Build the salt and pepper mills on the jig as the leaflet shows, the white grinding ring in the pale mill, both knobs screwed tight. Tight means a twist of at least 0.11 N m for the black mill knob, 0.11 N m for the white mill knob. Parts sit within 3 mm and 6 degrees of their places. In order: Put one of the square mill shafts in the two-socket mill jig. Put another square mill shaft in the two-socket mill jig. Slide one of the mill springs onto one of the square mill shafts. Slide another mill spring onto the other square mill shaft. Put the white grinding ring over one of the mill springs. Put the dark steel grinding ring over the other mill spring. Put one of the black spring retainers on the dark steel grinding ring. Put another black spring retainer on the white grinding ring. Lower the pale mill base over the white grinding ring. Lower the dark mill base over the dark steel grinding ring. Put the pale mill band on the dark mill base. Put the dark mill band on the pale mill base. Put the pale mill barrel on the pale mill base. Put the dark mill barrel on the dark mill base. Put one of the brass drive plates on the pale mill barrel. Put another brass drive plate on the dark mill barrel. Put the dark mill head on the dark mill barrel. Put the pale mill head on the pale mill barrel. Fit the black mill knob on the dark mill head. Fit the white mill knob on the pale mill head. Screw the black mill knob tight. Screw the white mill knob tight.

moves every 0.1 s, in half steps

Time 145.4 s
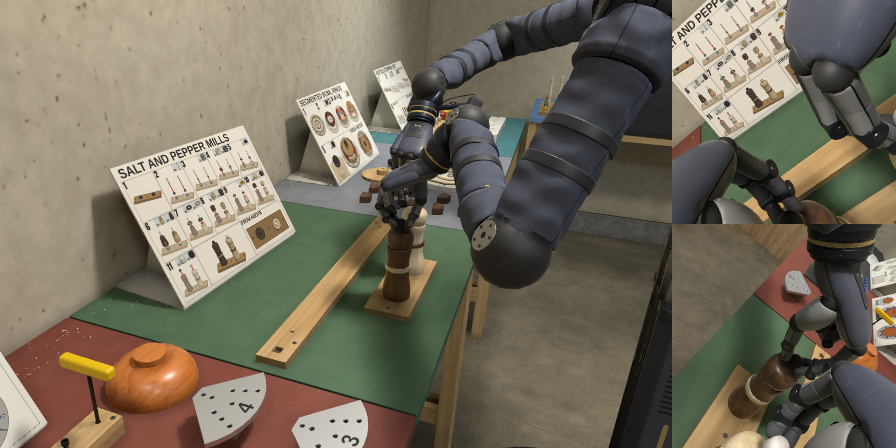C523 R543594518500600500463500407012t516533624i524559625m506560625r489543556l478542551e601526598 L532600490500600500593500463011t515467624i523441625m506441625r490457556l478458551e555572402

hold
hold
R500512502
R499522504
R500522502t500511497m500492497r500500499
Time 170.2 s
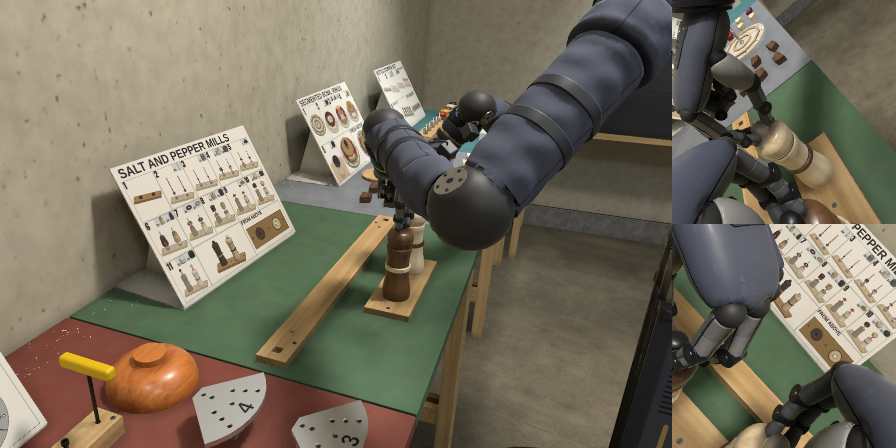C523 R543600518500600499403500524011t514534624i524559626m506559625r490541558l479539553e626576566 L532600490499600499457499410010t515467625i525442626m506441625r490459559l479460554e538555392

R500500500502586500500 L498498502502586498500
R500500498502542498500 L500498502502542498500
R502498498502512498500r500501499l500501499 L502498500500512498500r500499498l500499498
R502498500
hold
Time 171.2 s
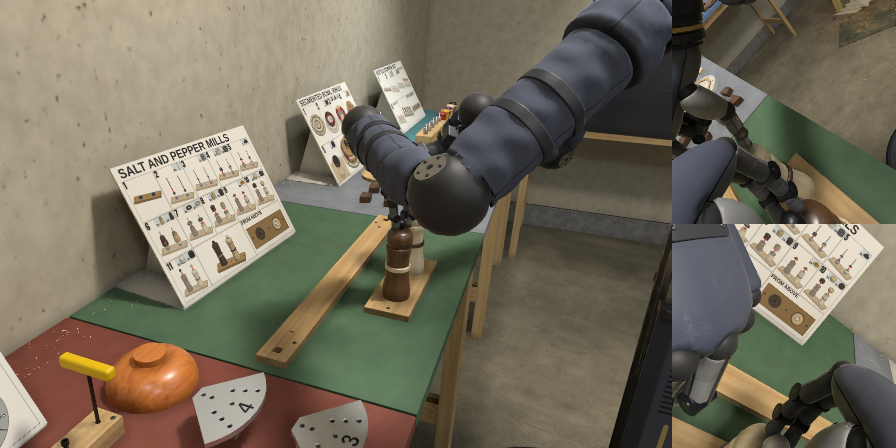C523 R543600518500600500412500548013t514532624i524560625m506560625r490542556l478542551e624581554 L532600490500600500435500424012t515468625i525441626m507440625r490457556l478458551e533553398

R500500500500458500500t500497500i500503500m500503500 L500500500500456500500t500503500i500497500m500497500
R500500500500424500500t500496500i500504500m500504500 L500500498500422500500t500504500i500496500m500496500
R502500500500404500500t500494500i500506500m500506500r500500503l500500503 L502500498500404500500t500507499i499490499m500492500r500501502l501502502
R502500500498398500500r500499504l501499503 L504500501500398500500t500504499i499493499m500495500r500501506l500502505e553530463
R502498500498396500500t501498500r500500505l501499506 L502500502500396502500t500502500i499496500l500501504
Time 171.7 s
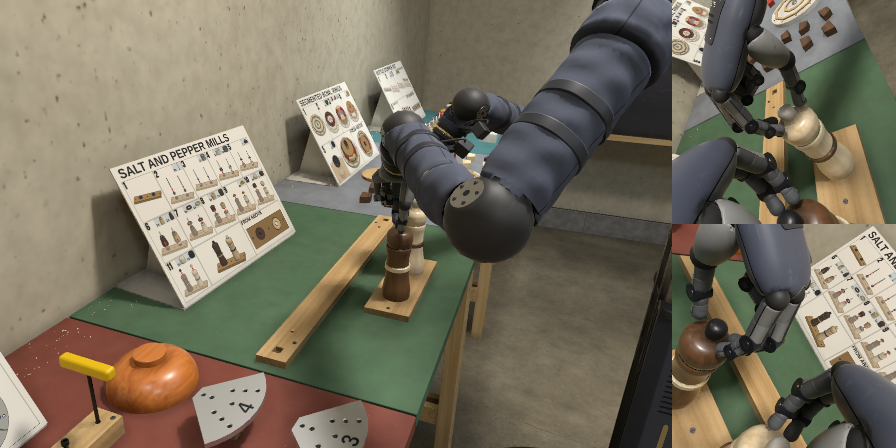C523 R543600518500600501404500473027t514525624i524567625m506567625r490542560l478540554e626572573 L532600490501600499507499400028t515475624i525431625m507432625r491459560l478460554e542556388

R502498502498394500500r500499505 L500500502500394502500i499500500l500501503
R500500502498392500500r500500503l501499504 L498498502502392502500r500500502l500500502
R498500502498392500500r500500502l500500502 L500500500500390502500r500500502
R500498502498392500500r500500502 L500500500500390502500l501500502
R500498502498398500500l500500501 L500500500500396502500r500500502
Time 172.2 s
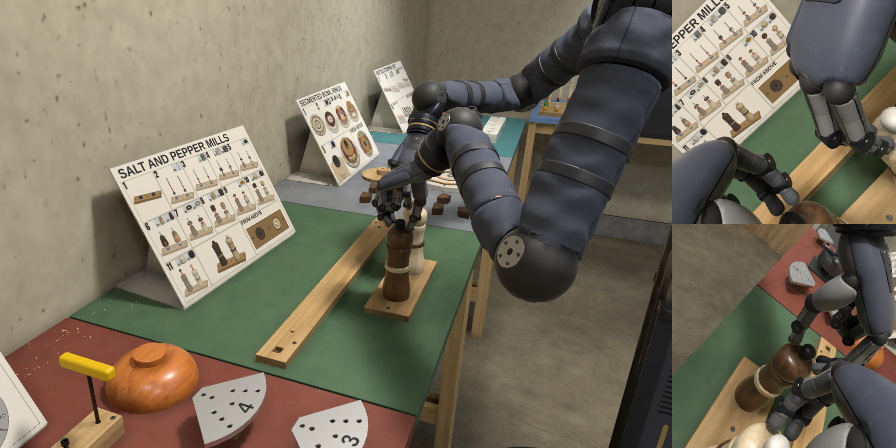C523 R543600519499600501470501405027t515525624i524568626m506567625r490541565l478539559e613555588 L532600490500600501588500452028t515475625i524432625m507432625r490459564l479461557e562575399

R500498500496432499500r500499501 L502500500498430500500l500500502
Rr500499501 Lr499500502l500500502
R500500498
L500500498498500502500
hold
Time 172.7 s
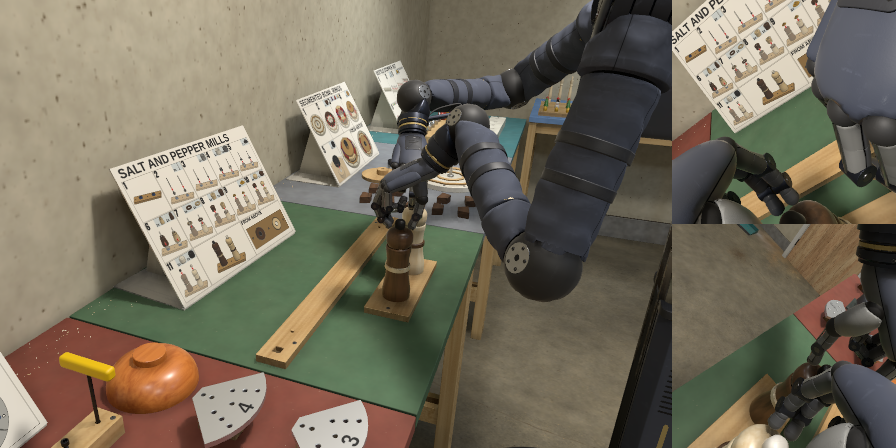C523 R543600518499600500490500400027t515525624i524568625m506567625r490540566l478539560e608553587 L532600490500600500596500472028t515475625i524432625m507432625r490459566l479461560e568580408

hold
Rt500503500i500496500m500497500 Lt500496500i500503500m500503500
Rt500505500i500494500m500496500 Lt500494500i500505500m500504500
Rm500496500 Lt500494500i500505500m500504500
Rt500504500i500494500m500496500 Lt500495500i500505500m500504500
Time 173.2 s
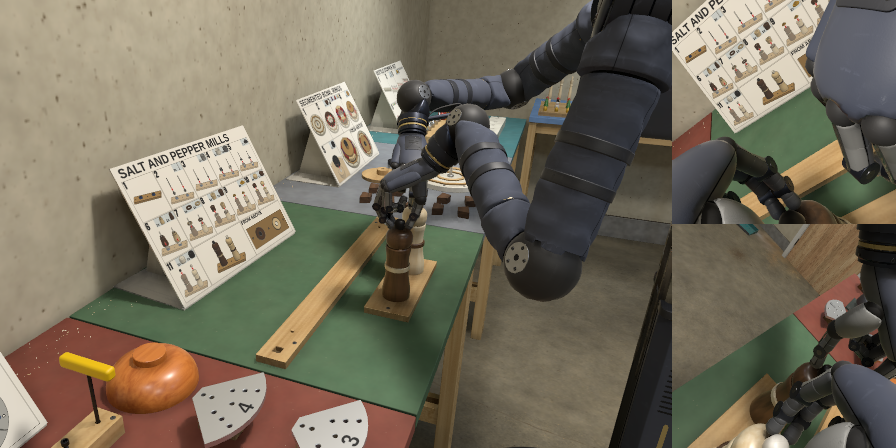C523 R543600518500600500490500400019t515530624i524562626m506564625r490540566l478539560e608553587 L532600490500600500596500472019t515470625i524436625m507436625r490459566l479461560e568580408

Rt500504500i500494500m500496500 Lt500495500i500505500m500504500
Rt500504500i500494500m500496500 Lt500497500i500505500m500504500
R500500500500504500500t500499500i499499499m500496500 L500500500500506500500i500501500m499500500
R500502500502538500500i499500499m500495500 L500500500500540500500t501492498i499503499m500502499r500500499l500500499
R500502500502578498500t500505499i499496499m501500500 L500500500500582500500t501486496i499505498m500504498r500500497l500500497
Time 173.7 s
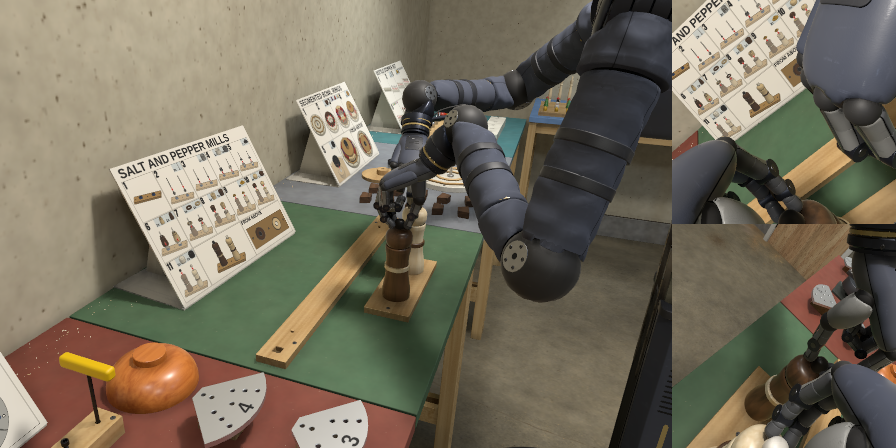C523 R543600519500600501471501404015t515529625i524559625m506558626r490540566l478539560e610554587 L532600490500600499588500453013t515467625i524439626m506439625r490459565l478461559e566579405

R500500498500598500500t501512497i499493499m500499499r500500499l501500499e564528503 L500500498500602500500t501484494i499508497m500506497l501500497
R500498498500602502500t502517496i499491498m500497498r500500497l501500497 L500500498500604498500t501485495r500500497
R500500500500606502500t503516495i498491497m499493496 L500500498500606498500t501485495i498509497m499507497r500500497l501499498
R500500500500608502500i498490497r500500497l501500497 L500500500502608498500l501499498
R498498500500606502500m500493497r500500497l501500498 L498500500502606498500m500507498r500500497l500500498
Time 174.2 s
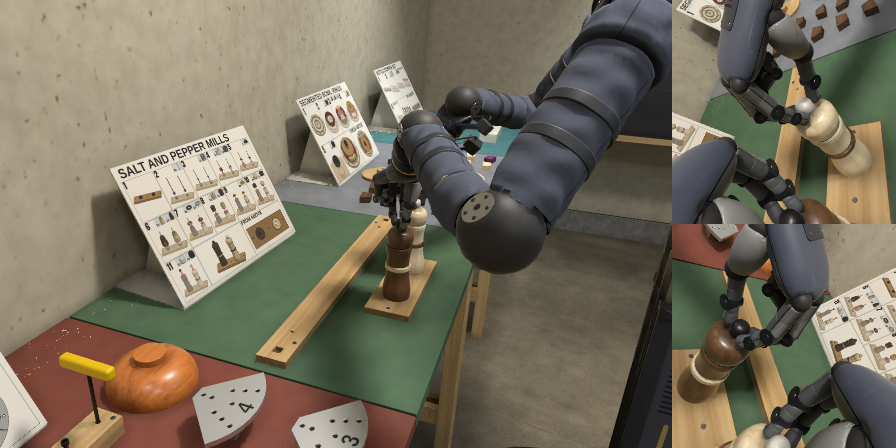C523 R543600518500600500405500470010t514533624i525558626m506558625r490540562l479539556e624565582 L532600490499600499509499400012t515466624i524439625m506440624r490459561l479460555e546560388

R498498500500606500500l500500498 L496498499502604498500m500506498l500500498
R498498500502606500500t504515496r500500497l500500498 L498500500500604498500r500499497l500500498
R500498500502606500500 L500500500500606498500
R500498500502578500500r500501497l500501498 L500498500500578498500r500499498l500499498
R502498498502534500500 L500498500500534498500
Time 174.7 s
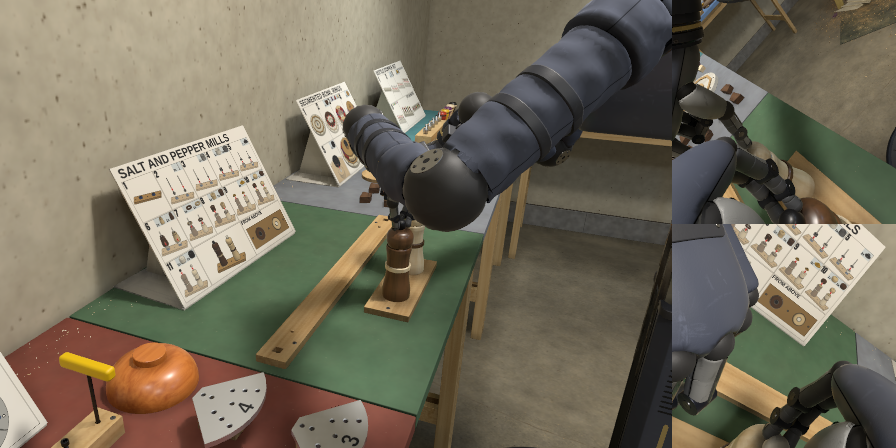C523 R543600518500600499412500548010t514533625i525557626m506558625r491540559l479540553e624580556 L532600490499600500435499424012t515466624i524439625m506440625r490459558l478460552e532551398

L502498500500508498500
Rt504515495i497490496r499501499l500501499 Lr500499499l500499499
Lt500486495
Lt500489497i499507498m500504499r500499499
R498498500t505515495r500501499l500501499
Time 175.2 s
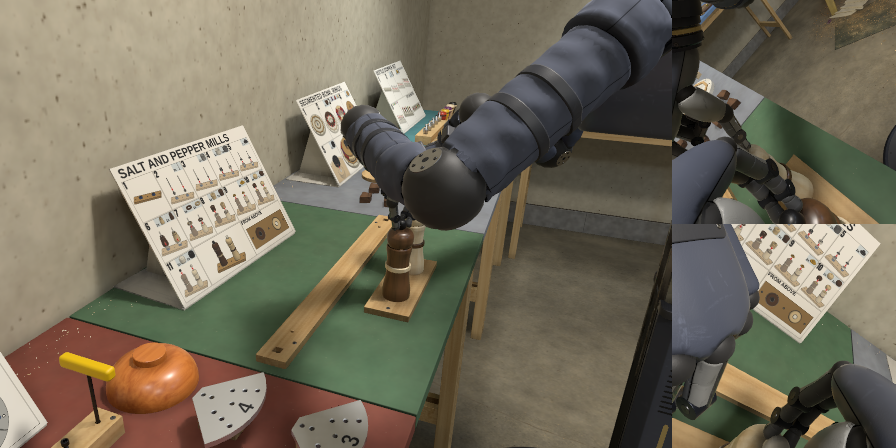C523 R543600518500600500413500550010t514533624i524557626m506558625r490542557l478541552e623580555 L532600490500600500433500426012t515466625i524439626m506439625r490457556l478458551e532551398

hold
hold
Rt504514496i498491497m499495498 L502500500500498500500t500490497i499506498
R500498500500496500500t501506499i499496499m500498499 L500500500500496500500t500495499i499503499m500502499
R500498500500494500500t500499500i500501500m500501500 L500500500500494500500t500501500i500499500m500499500
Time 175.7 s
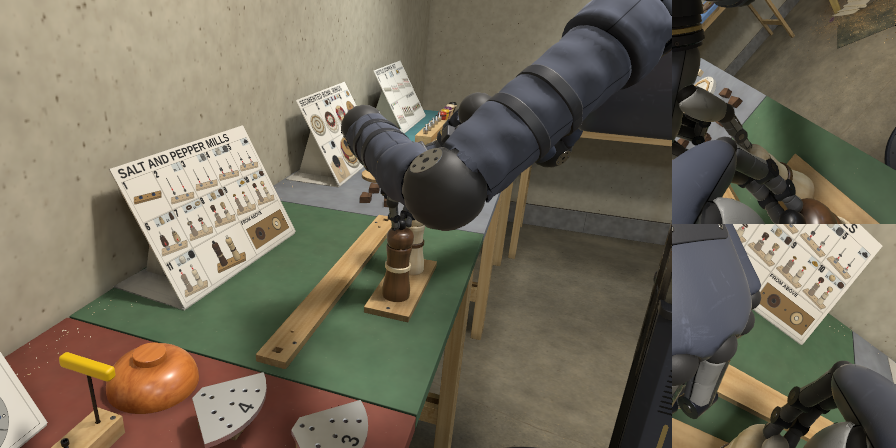C523 R543600518500600500412500548012t515532625i525558626m506558625r490542556l478542551e623580555 L532600490500600500434500425013t514467625i524439626m506439625r490457556l478458551e532551398

R502498500500488500500t500498500i500502500m501502500 L500500500500488500500t500502500i500498500m500498500
R502500500500458498500t500497500i500503500m500503500 L502500500500456500500t500503500i500497500m500497500
R500500500500422500500t500497500i500503500m500504500 L502502500500420500500t500503500i500496500m500496500e535512450
R500498500500404500500t500494499i499509499m500508500r500498502l500499501 L502500500500404500500t500506500i500494500m500495500r500502502l500501501e555530451
R502498500500398500500r500498506l501498505 L502498500500398502500i500496500r500502506l501502505e569548467
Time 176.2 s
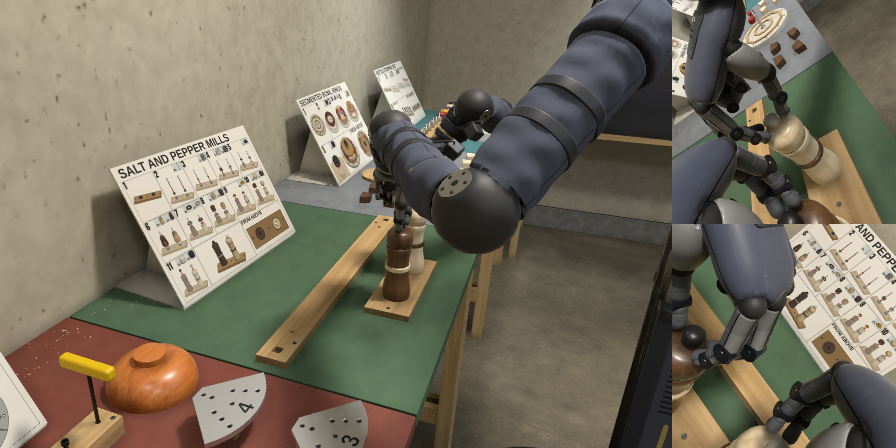C523 R543600518500600501400500501022t515527625i525564626m506564625r490542556l478542551e625574570 L532601490500600499479500402023t514472625i524434626m506434625r490458556l478458551e539555390

R502500502498396500500t500498500i499505499l500499504 L500500500500394502500t501503500r500500505l501501504
R502502502498394500500i500501500l501498504 L500500500502392502500r500500503l501502504
R500500502498396500500r500500502l501498503 L500500502502392502500r500500502l501502503
R500498502498396500500t500501500r500500502l501499503 L500500502500394500500r500500502
R500498502498396500500r500500502 L498500500498394500500r500500502l500500502
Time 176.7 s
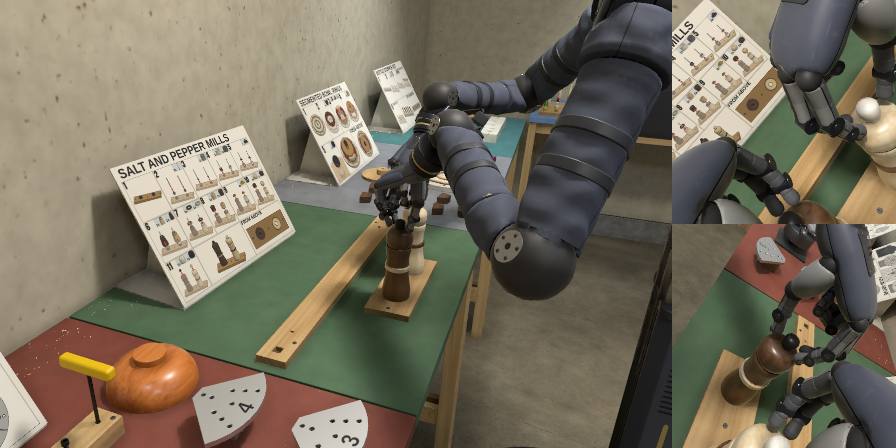C523 R543600518500600502443501418028t515525625i524568626m506568625r490540563l479538558e617556588 L532600490501600501570500428028t515475625i524432626m506432625r490459563l479462557e559572395

R498498502498398498500r500500502 L500500500498394502500r500500502
R498498500496428497500r500500502l500500501 L502498500498426502500r500500502
R500498498496470499500 L502500500498470502500l500500501
Lr500501501
L502500498r500501501
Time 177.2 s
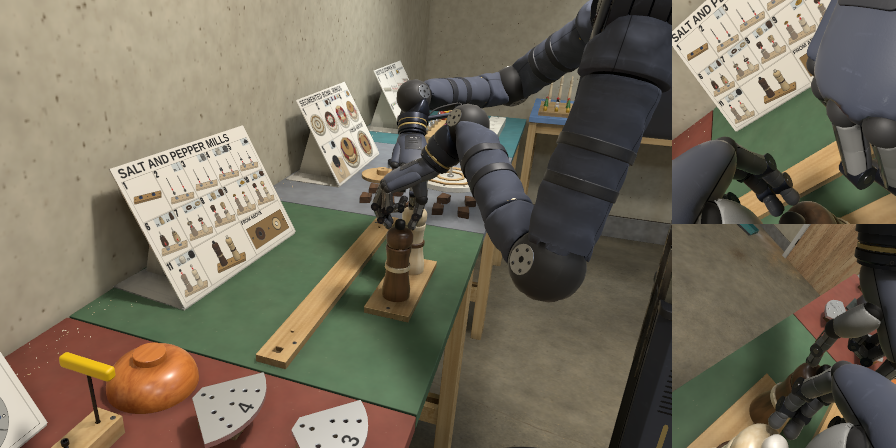C523 R543600518500600500490500400028t515525624i524568626m506568625r490540566l479539559e607551587 L532600490500600500596500473028t515475625i524432626m506432625r490460565l478462559e570581409

L502498500500500500500
hold
R500502502 L500500500
R500504502
hold
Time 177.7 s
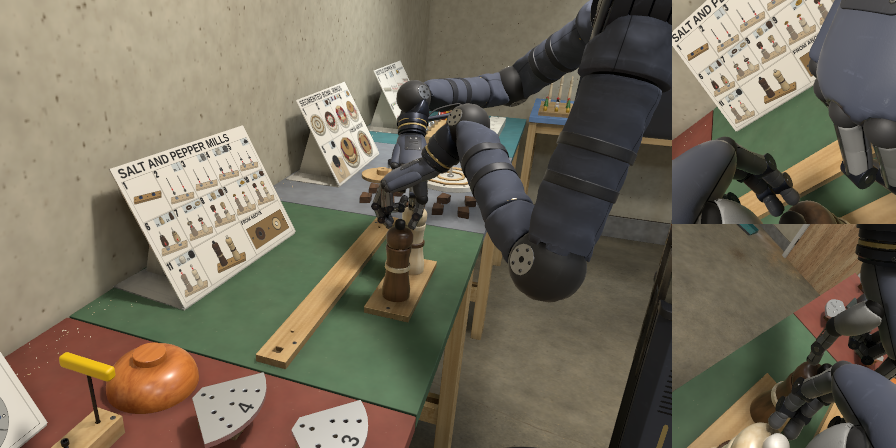C523 R543600519500600500490500400028t515525624i524568626m506568625r490540566l479539559e607552587 L532600490500600500596500474028t515475625i524432626m506432625r490460566l479462559e570581409

hold
Rt500503500i500497500m500498500 Lt500495500i500503500m500502500
Rt500505500i500494500m500495500 Lt500493500i500506500m500505500
Rt500505500i500494500 Lt500493500i500506500
Rt500505500i500494500m500495500 Lt500494500i500506500m500505500
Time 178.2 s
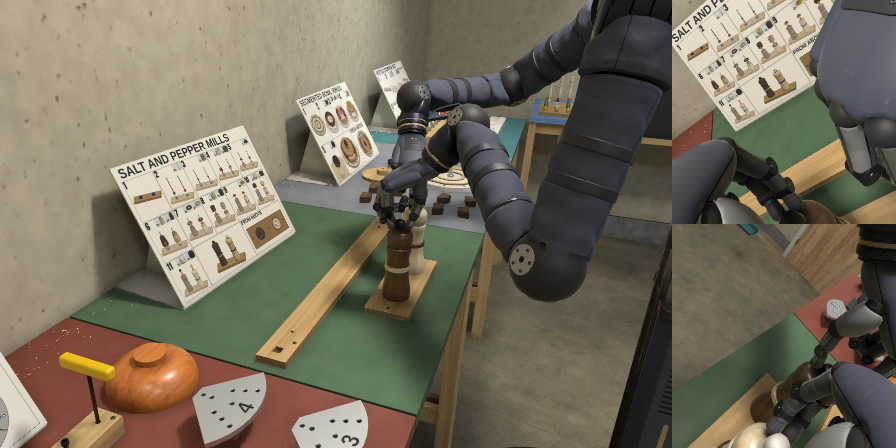C523 R543600518500600500490500400019t515530624i524563626m506564625r490540566l479539559e607552587 L532600490500600500596500473017t515469625i524437626m506436625r490460566l479462559e570581409

Rt500504500i500494500m500495500 L500500500t500494500i500506500m500505500
Rt500505500i500494500m500495500 Lt500499499i500501499m500505500
R500500500500502500500t500500499i499499499m500495500 L500500500500502500500m500505500
R500500500502532500500t500506498i499496498m500499499 L500502500500536500500t501491498i499505499m500501499l500499500
R500502500502572500500t501512497i499494498m500497498r500500498l500501498 L500502500500580500500t501485496i499508499m500502498r500500498l501499498
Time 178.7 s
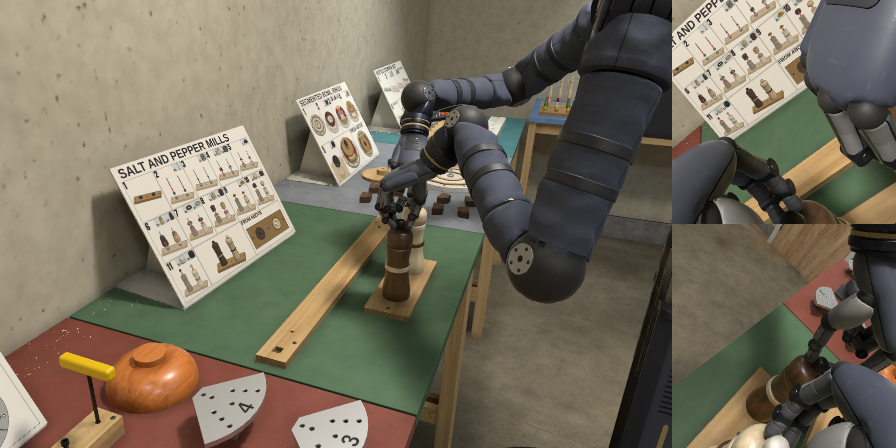C523 R543600519500600501473501404014t514531624i524559625m507560625r490540566l479539559e609552588 L532600490500600500590500456012t516467625i524440626m506441625r490460566l478461559e568580406

R502500498500596500500t502517495i499492498m499495497r500500497l501500497e569542495 L500500498500602500500t501483495i498508498m500503497r500500497
R503500496498602500500t503516495r500500497l501500497e572562473 L500500498500606500500t500484495i498509497m500506497l501499497
R500500498500606500500i498492497m499493497r500500497l501501497 L500500500500606498500t500484495i498510497m500507497r500500497
R498500502502608502500t505514496m500493497r500500497l501500498 L498500500500608498500r500500497l500500498
R498500502502608502500i498491497r500500497l500500498 L498500500502608498500r500500497l500500498
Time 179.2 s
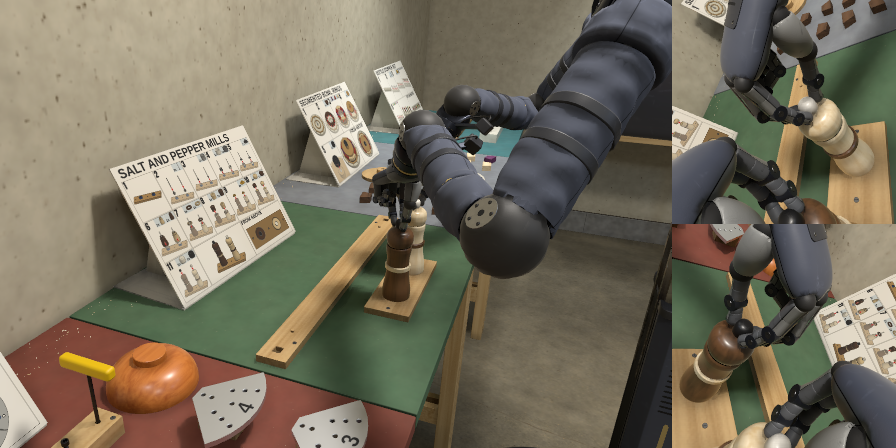C523 R543601518501600500409501458011t513534624i524559626m506560625r490540561l479540555e624566581 L532600490499600499522499402010t515465625i525440626m506440625r490460561l479460555e547561389

R498498500500606502500r500500497l500500498 L498500498502606498500r500500497l500500498
R498498500502606500500 L498500498500606498500e447468537
R500500500502608500500 L498500500500608498500r500499497l500499498
R500498498502582500500t505514496r500501498l500501499 L500498502502582498500
R500498498502538500500 L500498502502538498500
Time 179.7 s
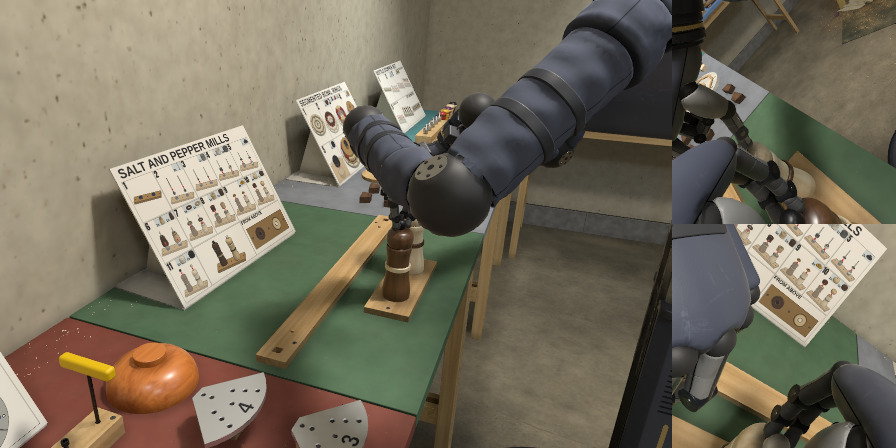C523 R543600518499600499413500549011t514533624i525559626m506559625r490541557l479540552e625580555 L532600490499600500434500425010t515465625i525440626m506440625r491459557l479459552e534553398

R500498500502510498500t505512496i497492497m500495498l500501499 Lt501484495r499499499l500499499
Rt505511497r499501499l500501499
Rt504510497i498493497m500496498
Rr499501499l500501499 Lr500498499
Ri498493498r500502499
hold
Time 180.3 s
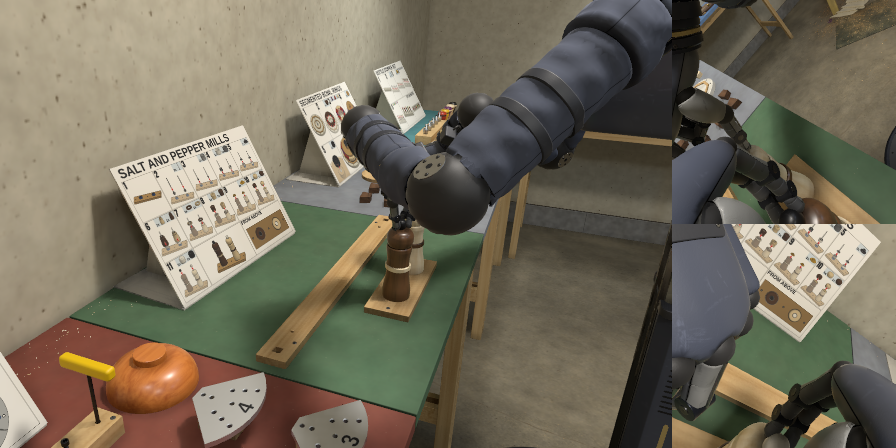C523 R543600518500600500414500551011t515533624i524559625m506559625r490542556l478542551e624581553 L532600490500600500433500426010t515465625i525440626m506440625r490458556l478458551e533553398

R500496498
hold
R500498500
hold
Rt502507498i499494498m500497499 Lt501489497i498507498m500504499
R502498500500498500500t501502500i500498500m500499500 L500500500500498500500t500497499i499502499m500501499
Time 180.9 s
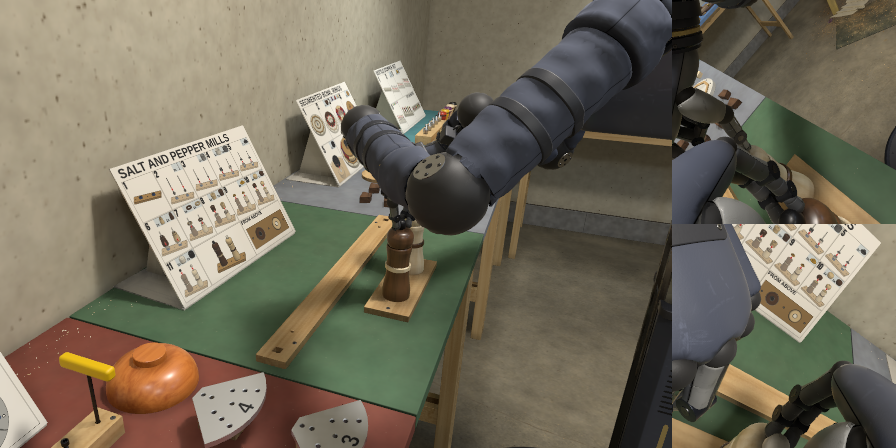C523 R543600518500600500414500550012t515533624i524560626m506559625r490543556l478542551e624581553 L532600490500600500433500426010t515465625i525440626m506440625r490457556l478458551e533553398

R500498500500496500500t500499500i500501500m500501500 L500500500498496500500t500501500i500499500m500499500
R500498500500494500500t500498500i499502500m500502500 L502500500498494500500t500502500i500498500m500498500
R500500500500486500500t500497500i499504500m500504500 L502500500500486500500t500503500i500497500m500497500
R502500500500454500500t500496500i500505500m500505500 L500500498500454500500t500504500i500495500m500496500
R502500500500420500500t500495500i500507499m500506500r500499502l500499501 L500502498500420500500t500507499i499493499m500492500r500501502l500500503
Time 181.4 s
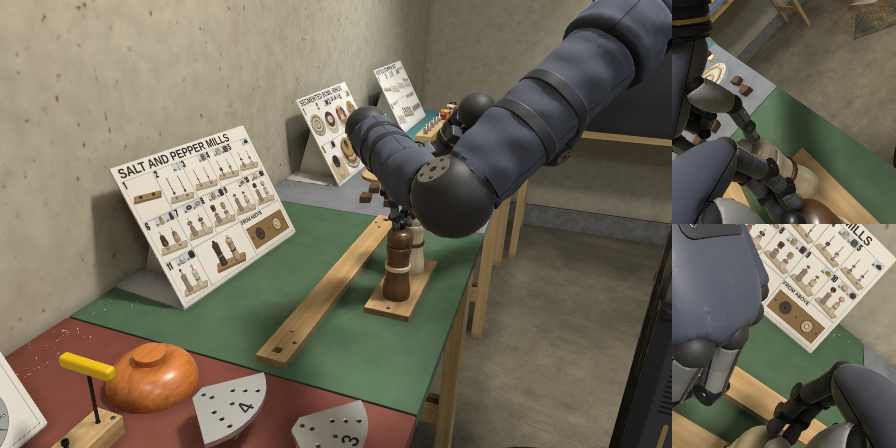C523 R543600518500600500406500534020t515529625i523564626m506564625r490543556l478542551e625579558 L532600490500600499447500415018t515470625i525436626m506436625r490457556l478458551e535553395

R502500500500402500500i500504499r500498506l501498505 L502500500500402502500i499495499m500496500r500502506l501502505
R502500502498398500500t501499500r500498504l500498504 L502498500500398502500t500503499r500501504l500501503
R502500502498396500500r500498506l501499506 L502500500502396500500t500501500r500501506l500502504e563548484
R500500502498394500500r500499505 L500500502502394500500i500501500r500501505l501502503
R500498500498392500500l501499504 L498500502500390502500
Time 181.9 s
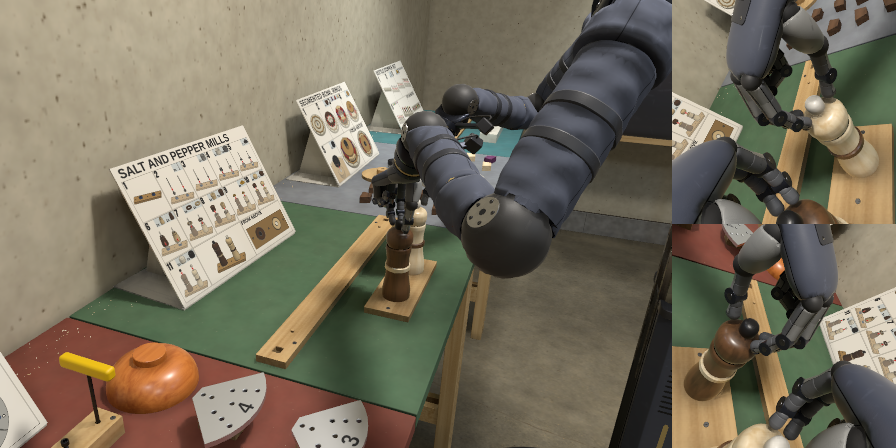C523 R543600518500600502417501444027t515526625i523568625m506568625r490540564l479540558e623564583 L532601490501600500538499407028t515475624i524432625m506432625r490459564l478461557e550563389

R500498502496392499500r500500502l500500502 L498498500500390502500l500500502
R500500502496394499500r500500501l500500501 L500500500500390502500r500500501
R500498502498400500500r500500501 L500500500498398502500
R498498500498436500500 L502500500498436502500
L502500500498476502500
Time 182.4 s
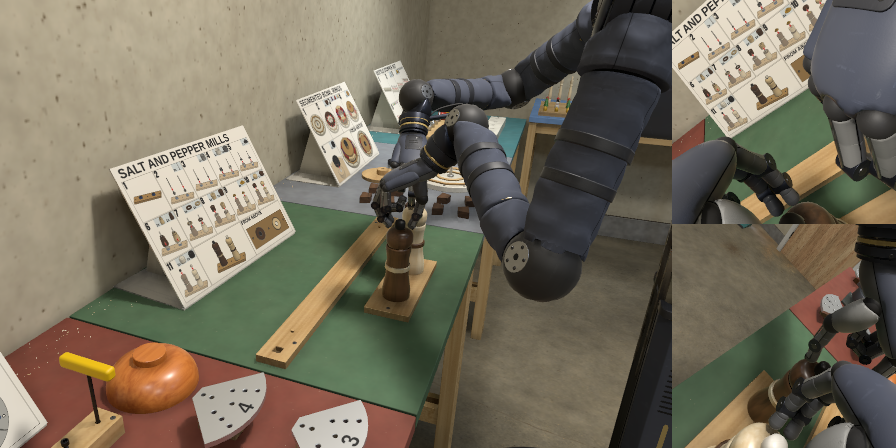C523 R543600518499600500487500401027t515526625i523568625m506568625r490540566l479539560e608553587 L532600490500600501595500468028t515475624i524432625m506432625r490460566l478461559e567580407

hold
hold
hold
hold
R502502502 L500500500
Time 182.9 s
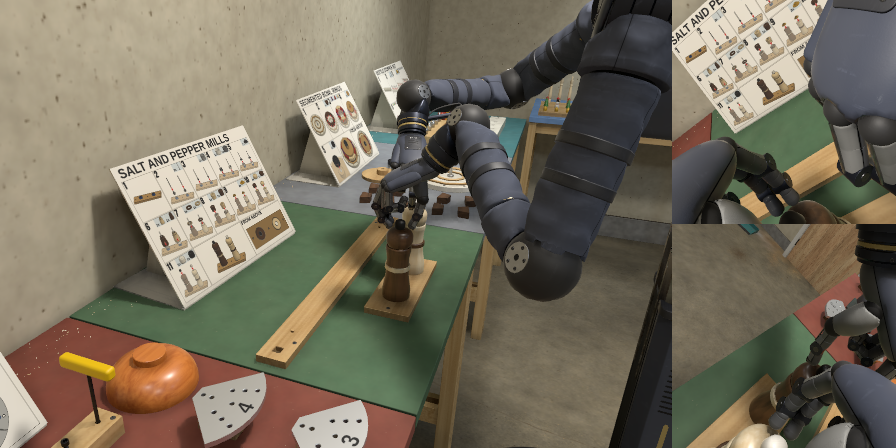C523 R543600518500600500490500400027t515526625i523568625m506568625r490540566l479539560e607553586 L532600490500600500596500472028t515475624i524432625m506432625r490460566l478461559e568580408

hold
hold
hold
Rt500506500i500495500m500495500 Lt500495500i500505500m500505500
hold
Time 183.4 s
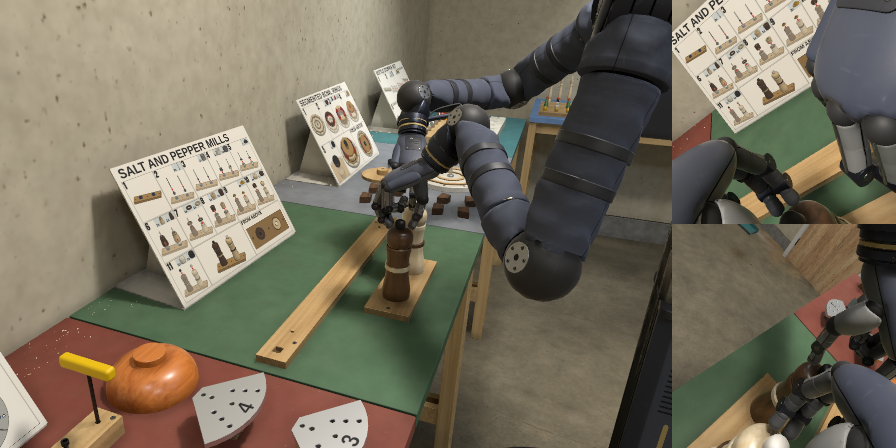C523 R543600518500600500490500400027t515526625i523568625m506568625r490540566l479539560e608553587 L532600490500600500596500472027t515475624i524433625m506433625r490460566l478461559e568580408

Rt500506500i500495500m500495500 Lt500495500i500505500m500505500
Rt500505500i500495500m500495500 Lt500496500i500505500m500505500
Rt500505500i500495500m500495500 Lt500496500i500505500m500505500
Rt500500499i500499500m500495500 Lt500501500i500505500m500505500
R500502500500522500500t500504498i500498499m500499499 L500500500500524500500t500496499i499501499m500501499
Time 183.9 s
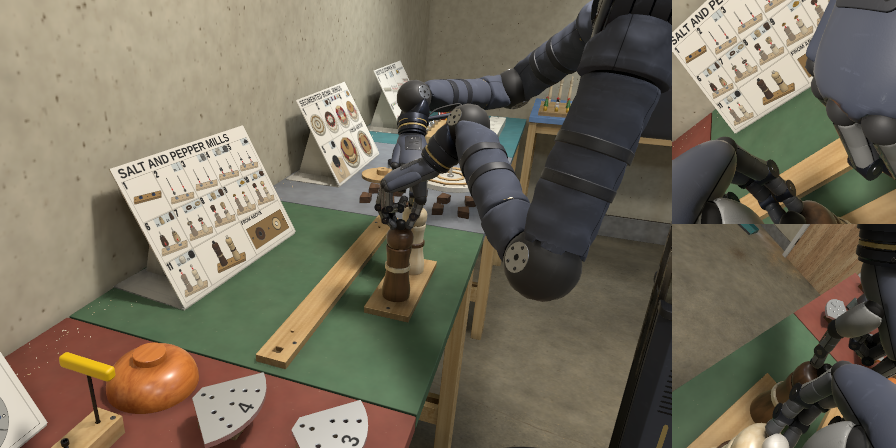C523 R543600518500600500490500400014t515532625i524561626m506560626r490540566l479539560e607553587 L532600490500600500596500472014t515470625i524441626m506441626r490460566l478461559e568580408

R500502500500564500500t501511497i499495498m500498498r500500499l500500499 L500502500500568500500t501490497i499503498m500502498r500500498l501500498
R502500500500592500500t501516496i499493498m500496498r500500497l501500497 L500502500500596500500t501484495i499505498m500503498r500500497
R502500498500602500500t502517495i499492498m499493497e564536492 L500498498500604498500i499507498m500504498r500500497l501499497
R500500498500604500500t503515495r500500497l501500497 L500498498500606498500r500500497
R500500498500606500500r500500497 L500500500502606498500i498509497m500505498r500500497l501500498
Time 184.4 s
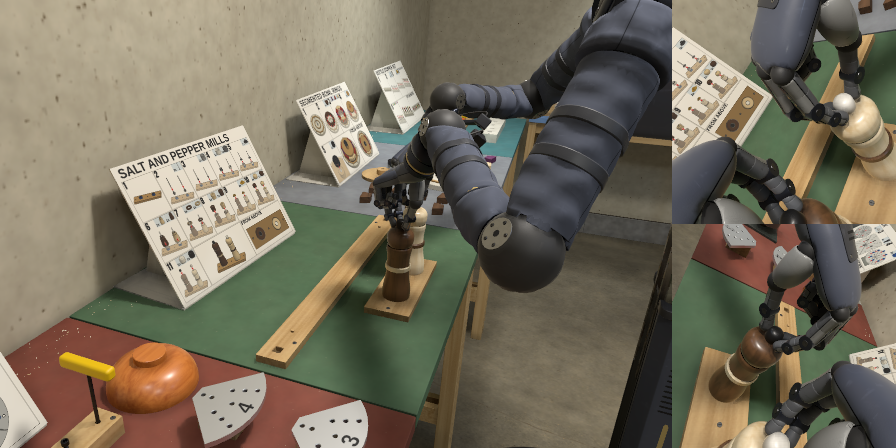C523 R543600518501600500423501437011t514535624i525561626m506560625r490540563l479539557e621560586 L532601490499600499545499411012t515467624i524439625m506441624r490460562l479460556e552565390

R498500500500608502500i498491497r500500497l500500498 L498500500502606498500r500500497l500500498
R498500500502606502500 L498498498502606498500r500500497l500500498
R500500500502606500500r500500497l500501498 L498498498500604498500
R500500500502608500500 L498498500500606498500r500499497l500499498
R500498500502592500500t504514496m501496498r500501497l500501498 L498498502502592498500
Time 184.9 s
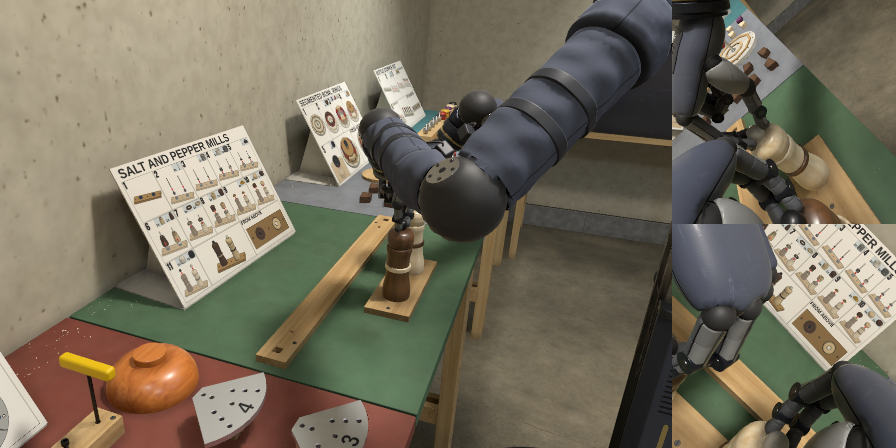C523 R543600519500600499405500530010t514535624i525561626m505558624r490540559l479540553e625578562 L532601490499600499451499413012t515467624i524440625m506442624r490459558l479460553e534552394

R500498498502550498500 L500498502502552498500
R500500498502516498500 Lt500489497i499507498m500503499r499499499l500499498
Rt503510497i498492497m500497499r499501499l500501499 Lt500491498i499506499m500502500
Rt503509497 Li499506498r500499499
Rr500502499l500501499 Lr500498499
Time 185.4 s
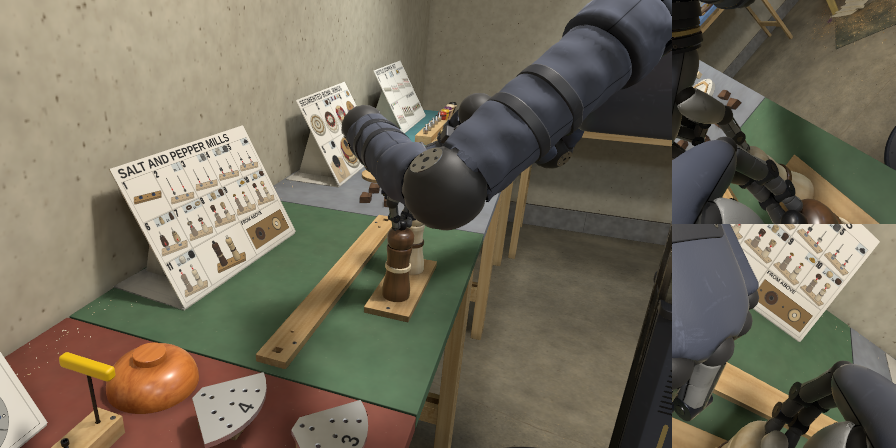C523 R543600518500600500414500551011t515535624i525561626m506558625r490541557l478542552e623580554 L532600490500600500433500426012t515468624i524440626m507441625r490458556l478458551e532551398

hold
R498498500
hold
hold
R500498498500498500500t503509498i498493498m500498499 L500500500500498500500t500492498i499505499
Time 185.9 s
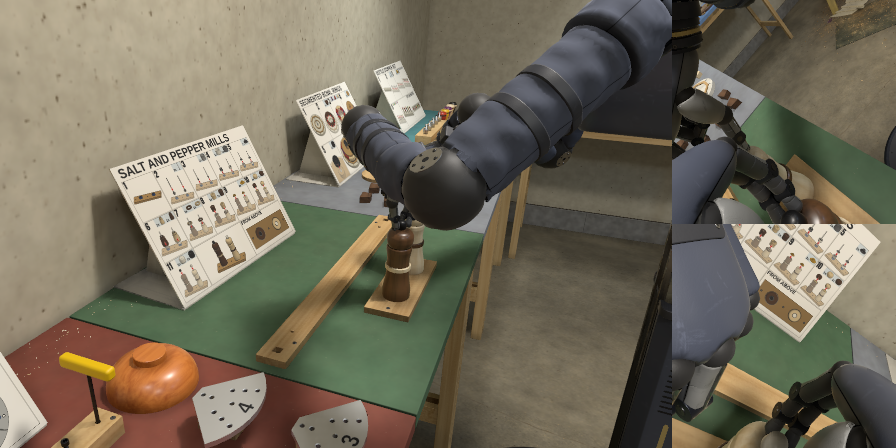C523 R543600518500600500414500551011t515534624i525561625m506558625r490543556l478542551e623580554 L532600490500600500433500426012t515468624i524440625m507441625r490457556l478458551e532551398

R500500498500496500500t501504499i499497499m500499500 L500500500500496500500t500497499i500502499m500501499
R500500500500494500500t500499500i500501500m500501500 L500500500500494500500t500501500i500499500m500499500
R500500500500488500500t500498500i500502500m500502500 L500500500500488500500t500502500i500498500m500498500
R500500500500456500500t500497500i500503500m500503500e509482554 L500500498498456500500t500503500i500497500m500497500
R500500500500422500500t500496500i500504500m500504500 L500500498498422500500t500504500i500496500m500496500
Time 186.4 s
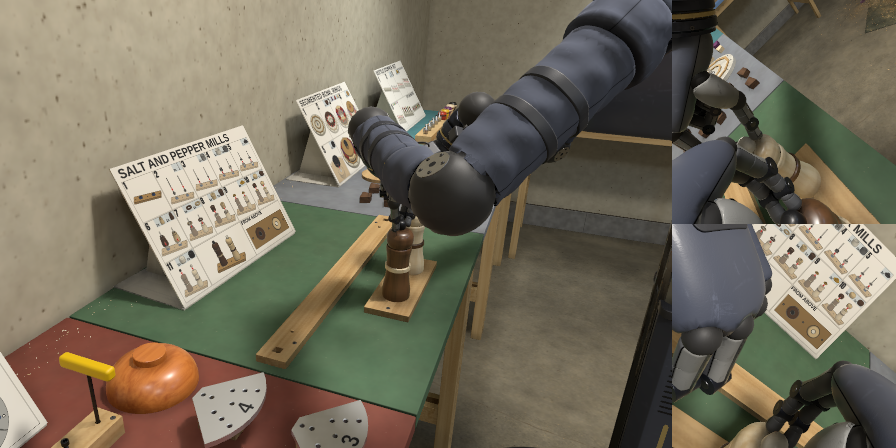C523 R543601518500600500404500528017t515531625i525564626m506561625r490543556l478542551e624579560 L532601490500600499453499412018t515471624i524437625m507438625r490457556l478458551e533552395

R502498502500404500500t500494500i500505500m500507500r500500503l501498502 L502500500500406500500t500505500i500495500m500493500r500502503l500501503e553528453
R502498502498400500500i499503500r500499504l500499503 L504500503502400500500t500503500r500501503e571550467
R502498500498396500500r500498507l500498506 L502500500502394502500r500502506l501502506
R502500500498394500500l500499504 L500500500500392502500r500501503l500501503
R500500502498394500500r499501503 L498498502500394502500
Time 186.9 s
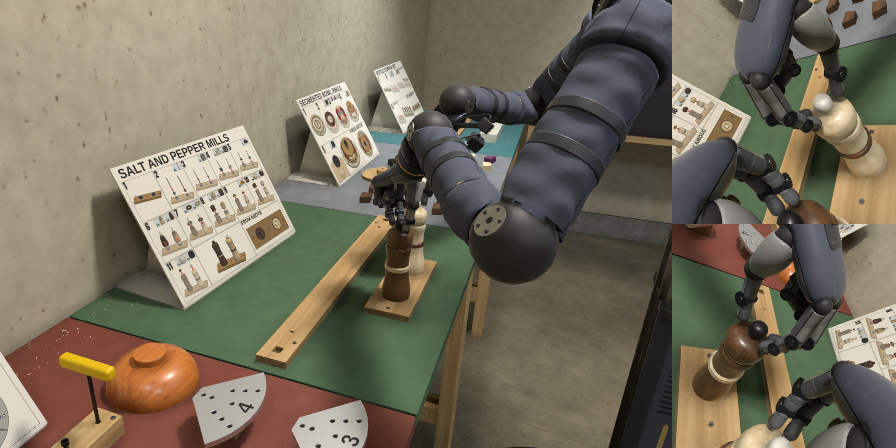C523 R543601518500600502422501438027t515526624i524568626m506567625r490541563l478539557e622562584 L532601490500600500545499411027t515474624i524432626m507432625r490459561l478460556e550563389

R497498504496396499500r500500502l500500502 L498500502500394502500r500500502l500500502
R497498504496396499500r500500502 L500500500500394502500
R498498502498398500500 L500500500500396502500r500500502
R500498498498428500500r500499501l501500501 L502498500498426502500r500500502l501500502
R500498498498470500500r500499501 L502500500498468500500r500500502
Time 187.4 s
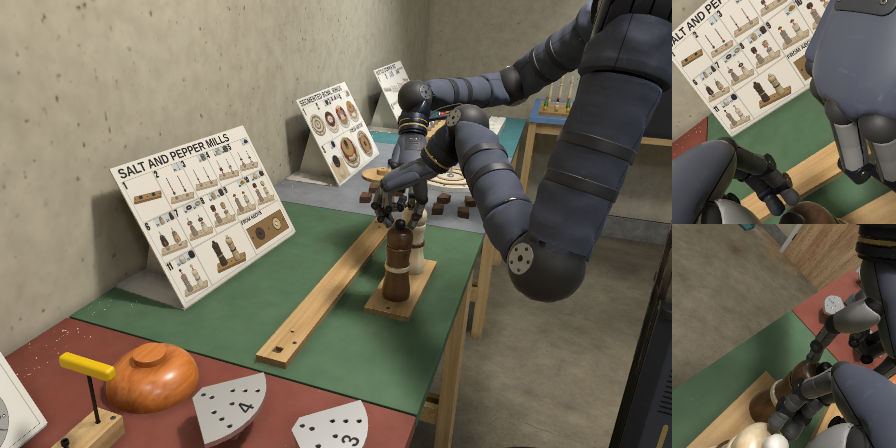C523 R543600518500600500488500401027t515526624i524568626m506567625r490541565l478539559e607551587 L532600490500600501595500469027t515474624i524432626m507432625r490459564l478461558e569580407

hold
Lr500501501
Lr500501501
hold
L500500500
hold
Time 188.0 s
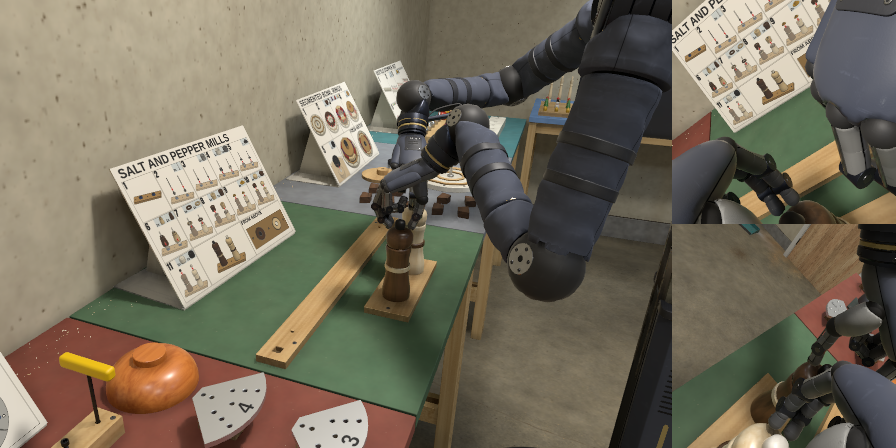C523 R543600518500600500490500400027t515526624i524568626m506567625r490540566l479539559e607551587 L532600490500600500596500472027t515474624i524432626m507432625r490460566l479461559e569580408

R502500500
hold
hold
Rt500503500i500496500m500499501 Lt500497500i500503500m500502500
Rt500506500i500494500m500496501 Lt500495500i500506500m500505500
Ri500494500 Lt500495500
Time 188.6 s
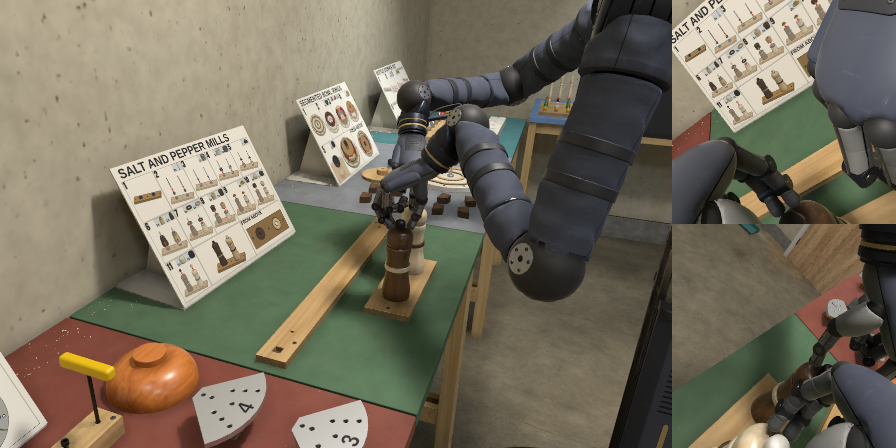C523 R543600518500600500490500400022t515528625i524565626m506566626r490540566l479539559e607551587 L532600490500600500596500472022t515472624i524435626m507434625r490460566l479461559e569580408

Rt500505500i500494500m500494500 Lt500495500i500506500m500505500
Rt500505500i500494500m500494500 Lt500496500i500506500m500505500
Rt500502500i500493500m500494500 Lt500495500i500506500m500505500
R500500500500502500500i500497499m500498499 L500500500500504500500t500501500i500501500m500505500
R500502500500534500500t501508497i499496498m500497498r500500499 L500500500500538500500t501494498i499503498m500501499
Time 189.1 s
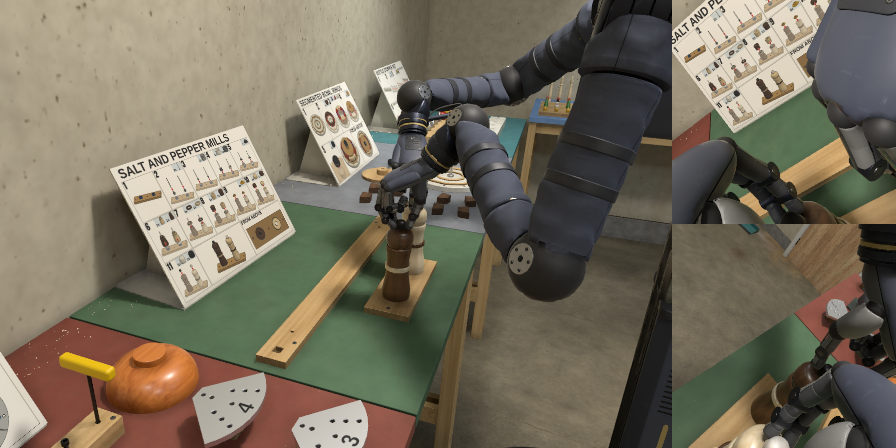C523 R543600518500600500490500401013t515531625i524558626m506559626r490540566l479539559e607551587 L532600490500600500596500471014t515469625i524441626m507441626r490460566l479461559e569580408

R500502500500576500500t502515495i498495497m500496497r500500497l500500497 L500502500500578500500t501488496i499506498m499503498r500500497l500500498
R500500498500598500500t503517494i498493497m500494497e571542495 L500500498500600500500t501482494i498508497m499504497
R500498498500602500500t503515495r500500497e570562471 L500500498500604500500t500485495m499505497r500500497l501500497
R500500500500604502500m499493497r500500497l501501498 L500500498502606500500m500506498r500500497
R498500500502608502500r500500497l501501498 L500498500502608498500t501486496i499509497r500500497l501499498
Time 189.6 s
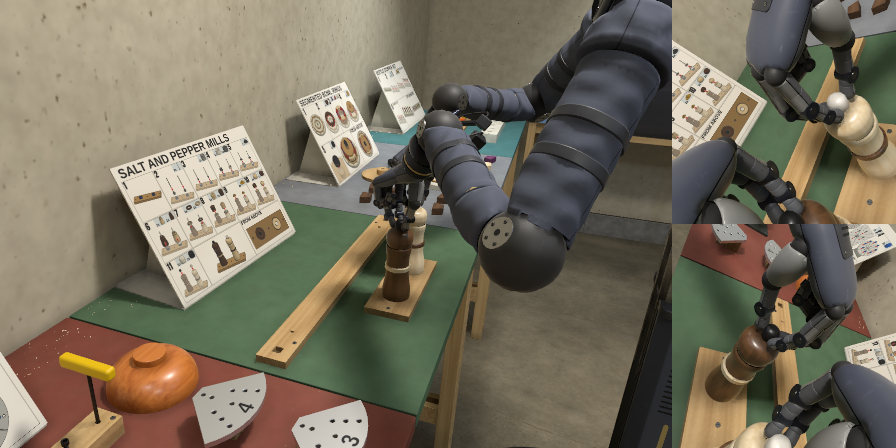C523 R543601518501600500419500441011t514534624i524559625m506560625r490540562l479540556e623562584 L532601490499600499540499408011t515467624i524441626m506441625r490460562l479461556e552565390

R498498500502608500500r500500497l501501498 L498498500500606498500r500500497l500500498
R498498500500606502500r500500497l500500498 L496500499500604498500
R498498500502606502500 L498500500502606498500i498508497r500499497l500500498e447470537
R500498500502606500500i498492497r500501498l500500498 L500498500500608498500
R500498500502580500500 L500498500500580498500r500499498l500499498
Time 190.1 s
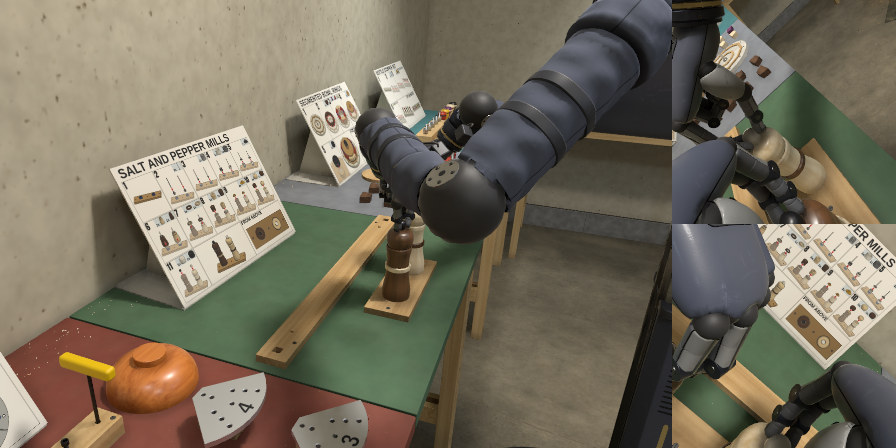C523 R543601518500600499406500535011t514534624i524559625m505559625r491540558l479540553e626579559 L532601490499600499446499416011t515467624i524442625m506441625r490459558l479460553e535553395

R500498500502538498500 L500498502502538498500
R502498500502510498500r499501499l500501499 Lr499499499l500499498
R502498500
hold
Rt502514496r500502499 Lr500499499l500499500
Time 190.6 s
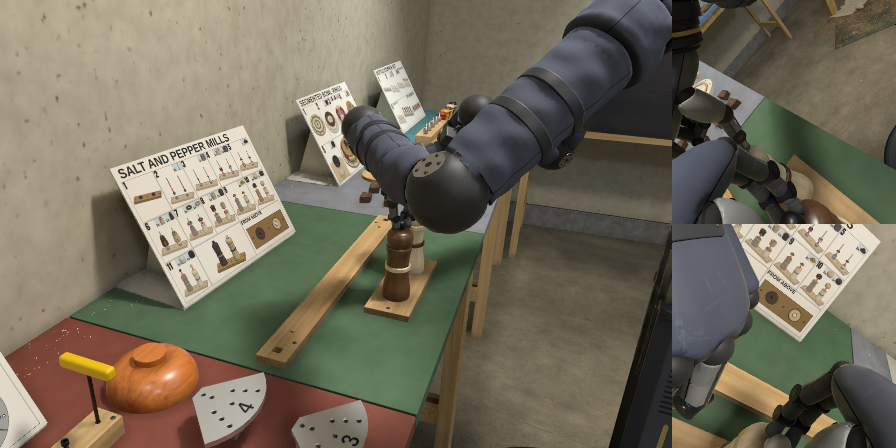C523 R543601518500600500414500551011t514534624i523559625m505559625r490542557l478542551e624581553 L532600490500600500433500426011t515467624i524442625m506441625r490458557l478459551e533553398

hold
R498496498
hold
hold
Rt502513496m500494498 Lt501486496
R502498500500498500500t501506498i500496499m500497499 L500500500500498500500t501493498i499504499m500503499
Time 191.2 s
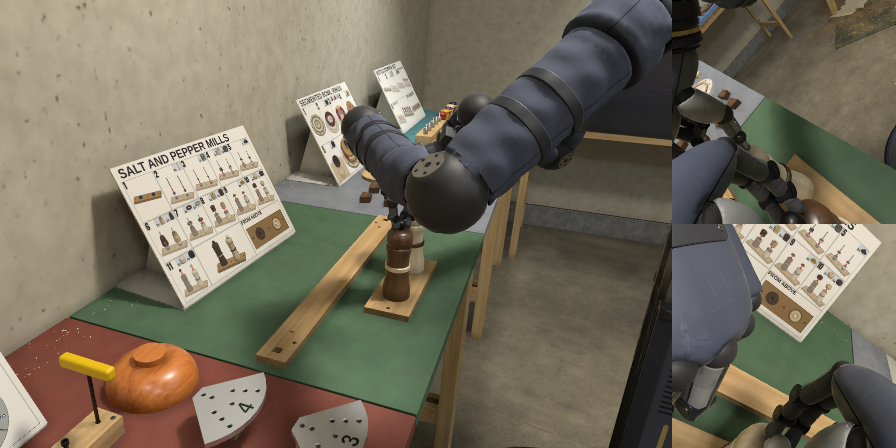C523 R543600518500600500414500550011t514533624i523559625m505559625r490543556l478542551e624581553 L532600490500600500433500426011t515467624i524442625m506441625r490458556l478458551e533553398

R502498500500496500500t500499500i500501500m500500499 L500500500498496500500t500501500i500499500m500499500
R500498500500494500500t500498500i500502500m500502500 L500500498498494500500t500502500i500498500m500498500
R500498500500488500500t500498500i499503500m500503500 L502500498500488500500t500503500i500497500m500497500
R500500500500458500500t500497500i500504500m500504500 L500500498500456500500t500503500i500496500m500496500
R500500500500422500500t500495500i500506500m500506500r500498502l500499501e514466589 L500500500500422500500t500505500i500492500m500493500r500501502l500501502
